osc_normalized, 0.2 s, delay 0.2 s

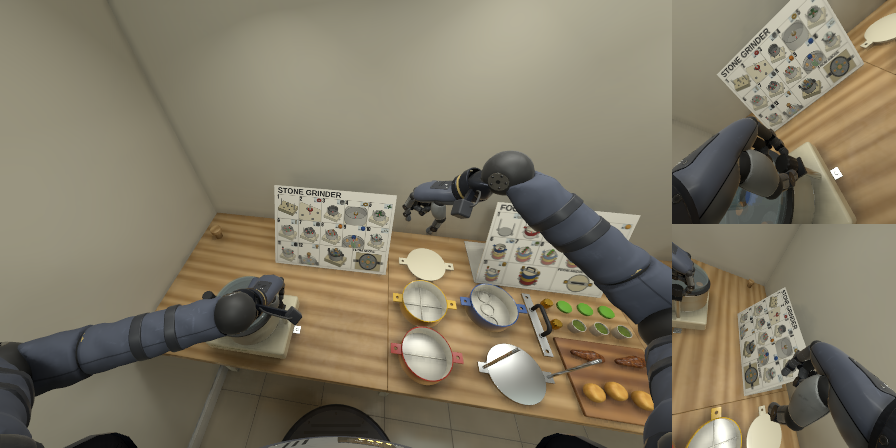R 531 -200 377, 0 0 -100, 70 71 0, 27, tips 14 18 124, 15 75 126, 6 44 74, -10 40 66, -22 39 60. L 409 153 192, 1 0 -100, -99 14 -1, 11, tips 15 -29 124, 16 -67 125, 7 -44 65, -10 -43 58, -22 -41 52. Base. Head 0 49. Camera 128 0 830, 66 0 -75, 0 -100 0

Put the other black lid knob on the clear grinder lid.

[0.000, 0.000, 0.000, 0.000, 0.000, 0.000, 0.44, 0.000, 0.000, 0.000, 0.000, 0.000, 0.000, 0.000, 0.000, 0.000, 0.000, 0.000, 0.000, 0.000, 0.000, 0.000, 0.001, 0.001, -0.011, 0.000, 0.000, 0.000, 1.00, 0.000, 0.000, 0.000, 0.000, 0.000, 0.000, 0.000, 0.000, 0.000, 0.000, 0.000, 0.000, 0.000, 0.000, 0.000, 0.000, 0.000, 0.000, 0.000, 0.000]
